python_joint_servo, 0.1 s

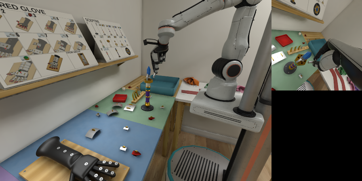R joints -37 -9 125 -68 82 76, 458 116 1077, -2 -10 -99, 70 -71 6, 0, tips 22 55 176, 25 78 178, 9 64 89, -14 61 79, -31 59 72. Torso joints 534. Base. Camera 46 914 1281, 55 -75 -37, -81 -59 0
arm.servo_j([-0.646, -0.153, 2.189, -1.182, 1.433, 1.330])
arm.gripper.move(0.000)
arm.move_thumb(0.022, 0.055, 0.176)
arm.move_index(0.025, 0.078, 0.178)
arm.move_middle(0.009, 0.064, 0.089)
arm.move_ring(-0.014, 0.061, 0.079)
arm.move_little(-0.031, 0.059, 0.072)
torso.move(0.534)
base.move(0.000, 0.000, 0.000)

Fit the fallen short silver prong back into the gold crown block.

arm.servo_j([-0.648, -0.142, 2.186, -1.181, 1.421, 1.344])
arm.move_thumb(0.024, 0.075, 0.169)
arm.move_index(0.027, 0.057, 0.170)
arm.move_ring(-0.014, 0.062, 0.079)
